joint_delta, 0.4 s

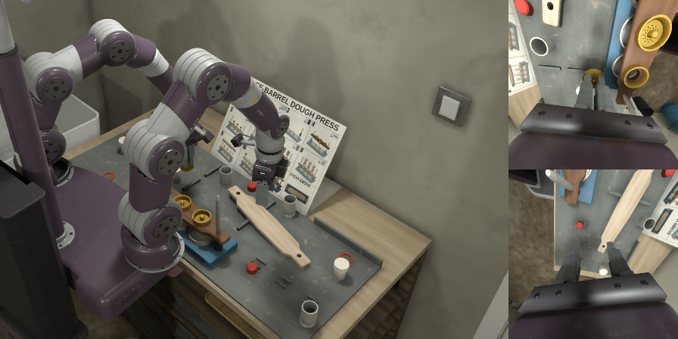R joints 10 9 25 108 1 38 60, 393 -242 254, 0 2 -100, 94 33 0, 49. L joints -17 20 42 85 0 32 97, 433 75 161, 1 0 -100, -99 17 -1, 10. Torso joints 777. Base. Camera -467 -836 1226, 61 45 -65, 62 -78 4

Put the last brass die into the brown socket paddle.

R584631487373487509273500 L479419531589499463549498
